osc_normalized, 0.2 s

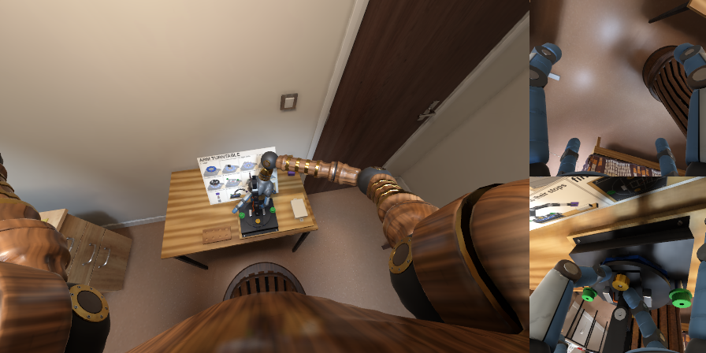R 519 -15 100, -28 29 -92, -83 -55 8, 32, tips 0 -26 179, 144 0 160, -1 26 179, -145 0 159. L 0 673 421, 0 -1 -100, 95 -32 1, 195, tips 0 110 179, 110 0 179, 0 -110 179, -110 0 179. Base. Camera 106 -7 987, 54 -7 -84, -13 -99 0

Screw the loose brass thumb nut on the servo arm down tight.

[0.004, -0.014, -0.001, 0.000, 0.000, 0.225, 0.64, 0.000, 0.000, 0.000, 0.000, 0.000, 0.000, 0.000, 0.000, 0.000, 0.000, 0.000, 0.000, 0.000, 0.000, 0.000, 0.000, 0.000, 0.000, -1.00, 0.000, 0.000, 0.000, 0.000, 0.000, 0.000, 0.000, 0.000, 0.000, 0.000, 0.000, 0.000, 0.000, 0.000, 0.000]
